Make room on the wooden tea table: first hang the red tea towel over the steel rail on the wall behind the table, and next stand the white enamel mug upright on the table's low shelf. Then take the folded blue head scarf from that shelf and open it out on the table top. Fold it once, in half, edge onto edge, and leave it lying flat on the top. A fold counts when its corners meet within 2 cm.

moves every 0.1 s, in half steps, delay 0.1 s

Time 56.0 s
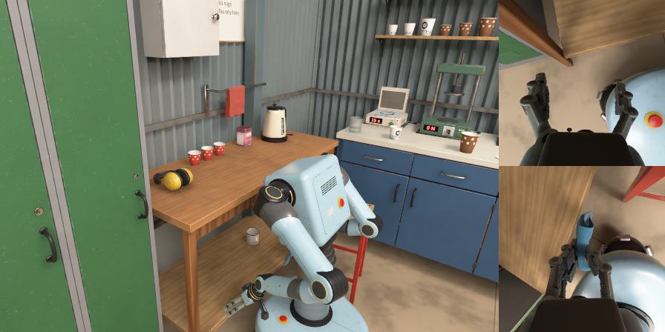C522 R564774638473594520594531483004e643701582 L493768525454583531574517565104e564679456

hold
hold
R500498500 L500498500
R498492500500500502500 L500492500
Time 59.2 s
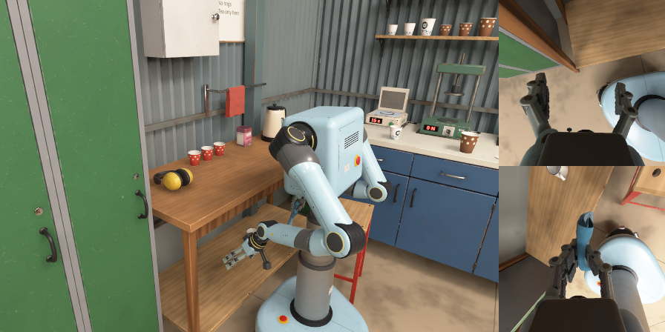C522 R564714639472594520593532483004e645655581 L493708525453582532574517565104e569634451

R502456500e502460498 L500456498e502462498
R502456500e502460500 L502456498e502462498
R500456500e500462500 L502456500e502464500
R500460500e500462498 L500460500e504466501
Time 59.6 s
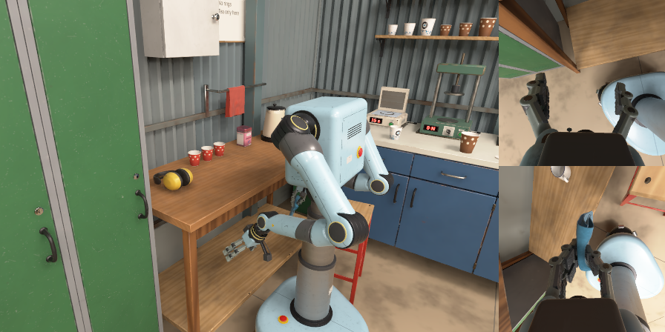C522 R564704639472594521593532483004e645646581 L493698525453582532574517565104e570625451

R500458500e500462498 L500458500e502464500
R500458500e500462500 L500458500e502464500
R500460500e500462500 L500460500e502464500
R502460500e500462500 L500460500e502464500
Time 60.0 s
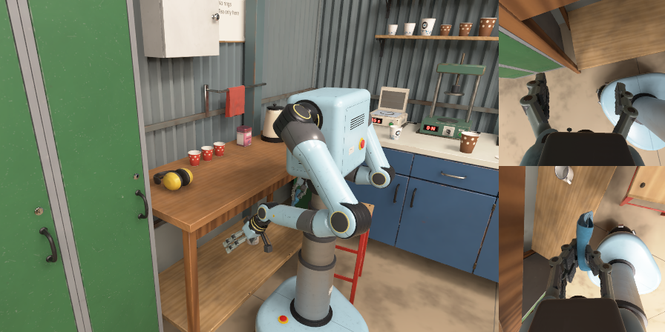C522 R564695639472594520593532483004e645638581 L493690525453582532574517565104e570617451

R502458500e502462500 L500460500e502464500
R500460500e500462500 L500460500e502464500
R500460500e500462498 L500460500e502464500
R500462500e500462498 L500460500e502464500
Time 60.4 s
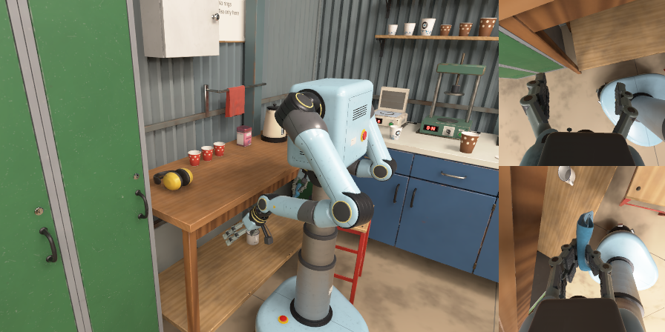C522 R564686639472594520593532483004e645629581 L493681525453582532574517565104e571609451

R500460500e500462500 L502460500e502464500
R500462500e500462500 L502462500e502464502
R500466500e500462500 L500466500498500500500e503466504
R500474500e498462498 L500474500e503470506
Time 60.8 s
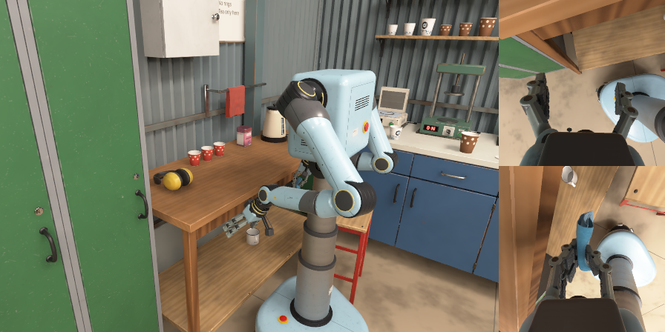C522 R564678639472594520593532483004e645621581 L493672525453582532574517565104e571601451

R500480500e498472498 L500480500e501476504
R500484500e500484500 L500486500500500500500e498484500
Re500494500 L500492500e498492498
hold
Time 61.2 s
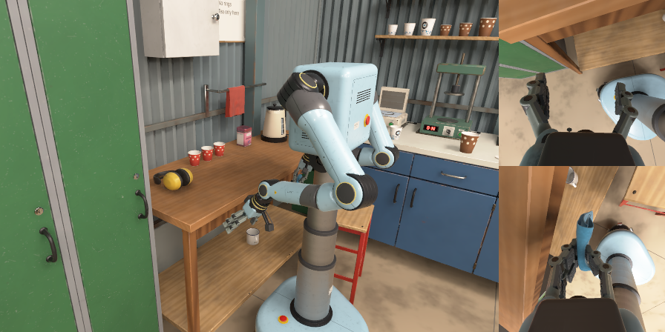C522 R564674639472594520593532483004e645615581 L493669525453583532574517564104e572596452

hold
hold
R500494500
R502478502502496500500
R503456506504494501500
